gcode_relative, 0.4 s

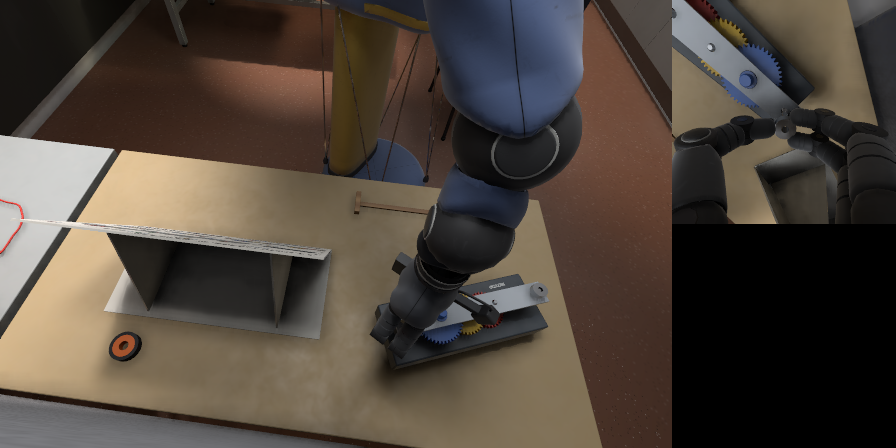R 478 -850 947, 0 0 -100, -2 -100 0, 14, tips 0 -21 158, 15 16 160, -15 15 160. Base. Camera 464 -1059 1472, -29 45 -85, 80 59 4

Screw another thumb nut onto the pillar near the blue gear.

G91 G1 X5.6 Y1.4 Z-6.4 A-0.2 B-0.4 C0.0 S0.5
